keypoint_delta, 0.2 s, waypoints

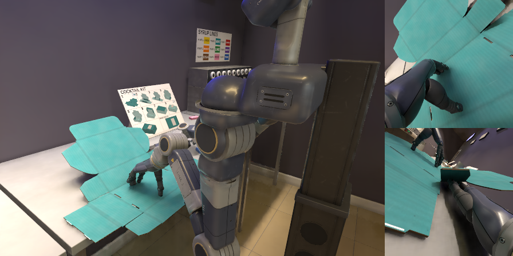R -137 523 1013, -31 87 -39, -54 -50 -67, 30, tips 57 103 74, 26 143 97, 4 153 102, -17 145 97, -40 122 85. L -135 471 750, -4 100 2, 80 4 -60, 96, tips 17 7 123, 21 -106 124, 2 -108 125, -13 -107 122, -28 -104 102. Base. Camera 1368, 1 31 95, 100 -4 0

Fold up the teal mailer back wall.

R486489488504504508498502501t499501499i502505493m500500500r500500500 L501513501505497498506502499t502500500m503501502 B499500501
